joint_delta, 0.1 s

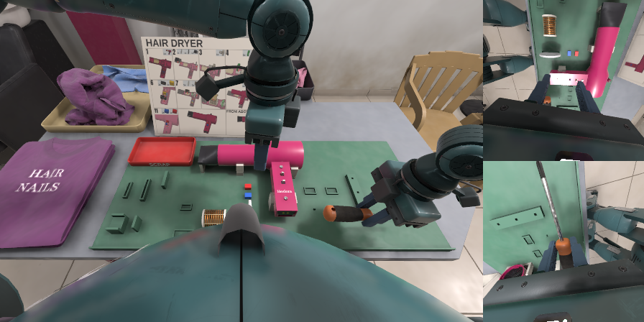R joints 70 85 -86 137 84 -72 -37, 288 -270 93, 0 19 -98, -100 1 0, 26. L joints 115 9 -101 104 113 -78 -11, 351 -38 227, 0 -1 -100, 98 -19 0, 51. Torso joints 407. Base. Head 0 52. Camera 105 0 508, 62 0 -78, 0 -100 0

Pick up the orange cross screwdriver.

R512510520479580531452474 L489486536485498468329500 B500500500
